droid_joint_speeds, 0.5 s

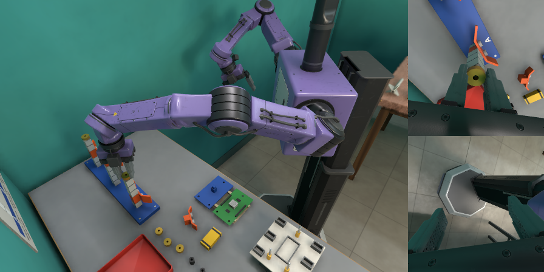R joints 151 59 36 136 -9 -108 10, 255 -222 192, -49 -1 -87, -86 16 48, 94. L joints 125 21 27 58 -9 -89 137, 637 293 188, -1 0 -100, -98 -18 1, 27. Torso joints 712. Base. Camera 305 771 758, 11 -76 -64, -99 -10 -6

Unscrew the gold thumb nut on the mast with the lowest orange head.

[0.00, 0.00, 0.00, 0.00, 0.00, 0.00, 0.00, 0.00, -0.03, 0.06, 0.12, 0.00, -0.12, -0.04, -0.59, 0.60, 0.000, 0.000, 0.000, 0.000]
